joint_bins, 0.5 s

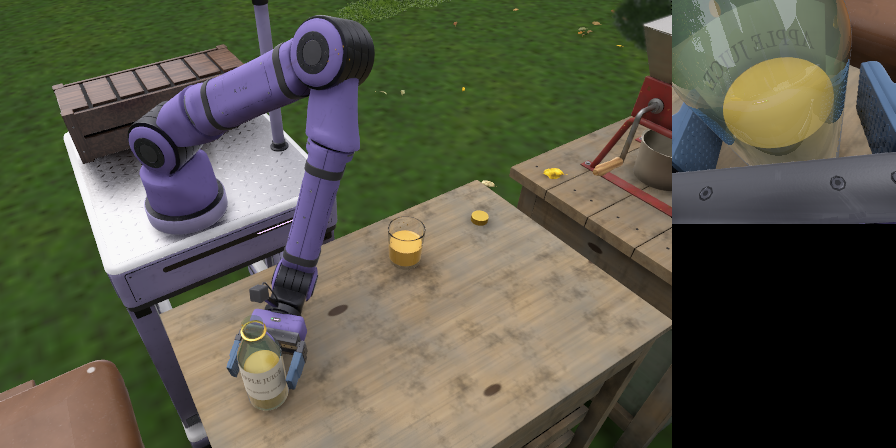R joints -39 55 -27 133 -118 62 15, 755 -101 69, 70 -69 -17, -70 -71 0, 94. Camera 1242 -205 809, -67 35 -66, 50 87 -4

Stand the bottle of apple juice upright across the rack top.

114 121 132 139 141 128 126 255
